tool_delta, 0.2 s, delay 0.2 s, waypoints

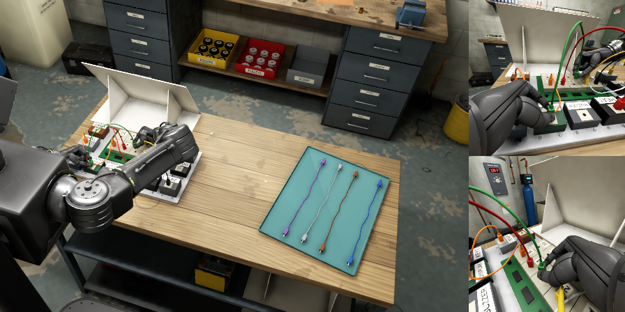R -318 1139 1075, -65 74 -15, -22 0 98, 1, tips 13 29 104, 13 49 105, 6 38 53, -9 36 47, -18 35 43. L -472 1154 989, 71 70 -6, -13 4 -99, 0, tips 12 -32 104, 14 -47 105, 5 -38 53, -8 -36 47, -18 -35 42. Base. Camera 1214, 3 74 67, 100 -5 0

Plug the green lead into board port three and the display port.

R500501499500499500499t501510497i502489496m500500501r500500500l500500500 L494501505500499500500t503477490i504522489m500500500r500500500l500500500 B500500500
